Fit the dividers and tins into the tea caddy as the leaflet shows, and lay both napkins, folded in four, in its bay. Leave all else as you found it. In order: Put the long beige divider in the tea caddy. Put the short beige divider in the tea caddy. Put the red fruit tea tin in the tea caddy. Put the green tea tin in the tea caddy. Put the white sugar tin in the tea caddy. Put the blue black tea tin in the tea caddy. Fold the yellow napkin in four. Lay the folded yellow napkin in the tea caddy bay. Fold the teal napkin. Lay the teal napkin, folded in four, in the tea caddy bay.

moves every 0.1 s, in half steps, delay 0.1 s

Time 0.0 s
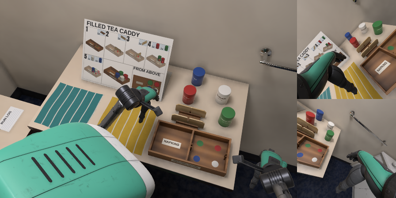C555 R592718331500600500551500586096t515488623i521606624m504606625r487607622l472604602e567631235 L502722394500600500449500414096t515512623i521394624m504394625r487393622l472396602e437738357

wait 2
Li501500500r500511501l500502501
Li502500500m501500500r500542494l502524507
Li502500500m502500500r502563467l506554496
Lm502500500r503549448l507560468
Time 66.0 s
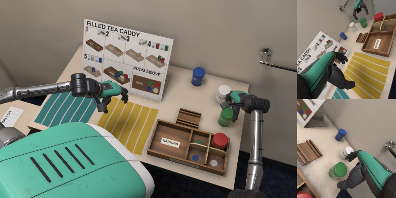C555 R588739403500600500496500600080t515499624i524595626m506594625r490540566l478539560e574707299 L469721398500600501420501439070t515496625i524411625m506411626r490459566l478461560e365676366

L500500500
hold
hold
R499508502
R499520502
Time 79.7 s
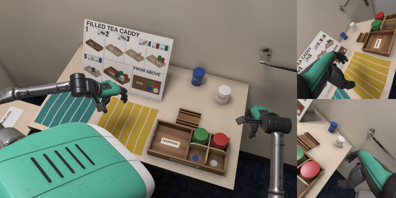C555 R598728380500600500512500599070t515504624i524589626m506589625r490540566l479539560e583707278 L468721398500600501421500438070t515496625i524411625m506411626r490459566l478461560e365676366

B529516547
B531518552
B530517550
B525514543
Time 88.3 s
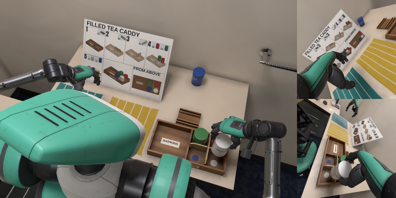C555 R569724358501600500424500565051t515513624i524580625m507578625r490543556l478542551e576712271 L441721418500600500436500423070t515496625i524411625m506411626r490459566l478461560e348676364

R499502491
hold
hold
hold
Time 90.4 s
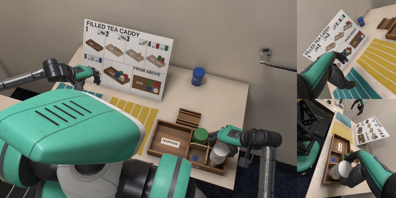C555 R569734356501600500422501563051t516513624i524580625m506578625r490543556l478542551e573715269 L441721418500600501436500423070t515496625i524411625m506411626r490459566l478461560e348676364

R498508499
R498510499
R500510500
R500510500
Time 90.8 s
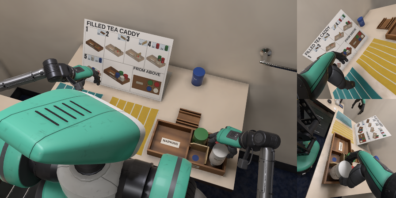C555 R569736356501600500422501563051t516513624i524580625m506578625r490543556l478542551e572716268 L441721418500600501436500423070t515496625i524411625m506411626r490459566l478461560e348676364

R500512500t499514499
R500512500
R500512500
R500510500
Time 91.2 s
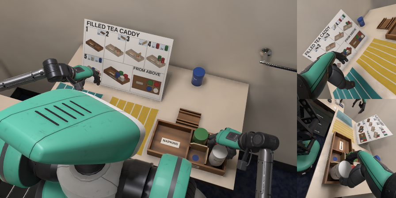C555 R569738356501600500422501563051t515513624i524580625m506578625r490543556l478542551e572716268 L441721418500600501436500423070t515496625i524411625m506411626r490459566l478461560e348676364

R500510500
R502510501
R502512501
R500512500
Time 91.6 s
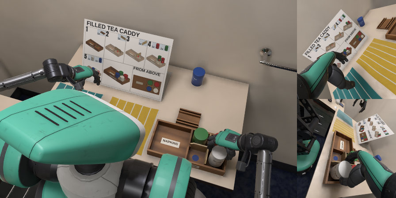C555 R569741357501600500422501563051t514513624i524580625m506578625r490543556l478542551e571717267 L441721418500600501436500423070t515496625i524411625m506411626r490459566l478461560e348676364

R498510499
R498510499
R498510499
hold
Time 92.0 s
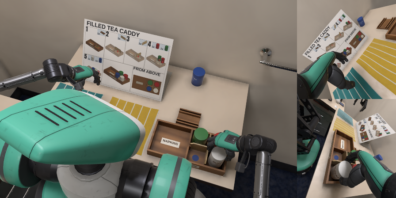C555 R569744357501600500422501563051t514513624i524580625m506578625r490543556l478542551e570718267 L441721418500600501436500423070t515496625i524411625m506411626r490459566l478461560e348676364

hold
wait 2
R501500498
R501504498
R500506500
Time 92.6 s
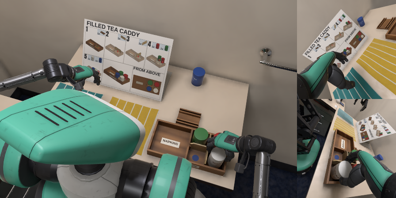C555 R569745356501600500422501563051t514513624i524580625m506578625r490543556l478542551e570718267 L441721418500600501436500423070t515496625i524411625m506411626r490459566l478461560e348676364

R499506502
R501506503t502514498
R502506501e501496496
R500506500
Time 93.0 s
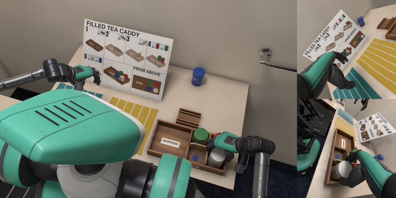C555 R569746357501600500422501563051t515513624i524580625m506578625r490543556l478542551e570718267 L441721418500600501436500423070t515496625i524411625m506411626r490459566l478461560e348676364

R501506498
R500498500
R500498500
hold
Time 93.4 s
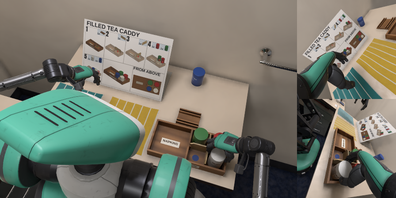C555 R569746357501600500422501563051t515513624i524580625m506578625r490543556l478542551e570717266 L441721418500600501436500423070t515496625i524411625m506411626r490459566l478461560e348676364

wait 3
Rt500512499i500494500m500494499
Rt500505500i500497500m500497500
Rt500499500i499500500m500501500
Rt500499500i499501500
Rt500499500i500502500m500502500
Rt500498500i500502500m500502500
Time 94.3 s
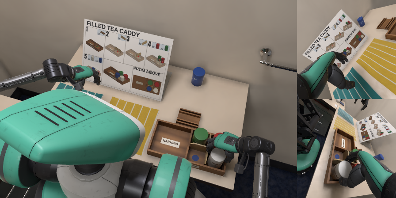C555 R569746357501600500422501563056t515511624i523582625m506580625r490543556l478542551e570718266 L441721418500600501436500423070t515496625i524411625m506411626r490459566l478461560e348676364

Rt500496500i500504500m500504500
Rt500494500i500506500m500507500r500498504l501498503
Rm500506500l500499503
Rt500498500m500504500r500498506l500498505
Rl500499503
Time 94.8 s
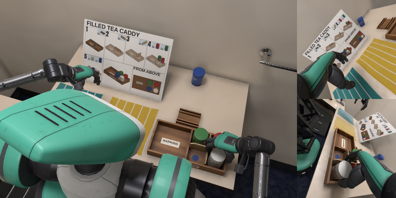C555 R569746357501600500422501563068t515505624i523588625m506588625r490541560l478540555e570718266 L441721418500600501436500423070t515496625i524411625m506411626r490459566l478461560e348676364

Rr500500504
Rr500500502l501500502
Rr500500502
Rr500500502
Rt500499500i500501500m500501500l500500502
R498486499t500495500i500505500m500505500
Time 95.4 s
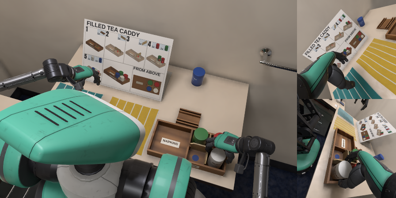C555 R569746357501600500422501563068t515505624i524588625m506588625r490541565l479539558e570718266 L441721418500600501436500423070t515496625i524411625m506411626r490459566l478461560e348676364

R498466499r500499501
R498454499
R497454501
R499456515502502501500
